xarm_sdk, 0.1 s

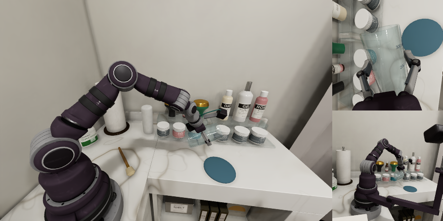R 414 -64 128, 61 -1 -79, -43 -85 -32, 66. Camera 57 -268 418, 56 71 -44, 78 -62 0
arm.set_servo_cartesian([414.0, -64.5, 127.6, -157.9, -31.4, -38.7])
arm.set_gripper_position(612)

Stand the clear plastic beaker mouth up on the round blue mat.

arm.set_servo_cartesian([415.0, -79.6, 130.1, -156.1, -43.5, -39.3])
arm.set_gripper_position(523)
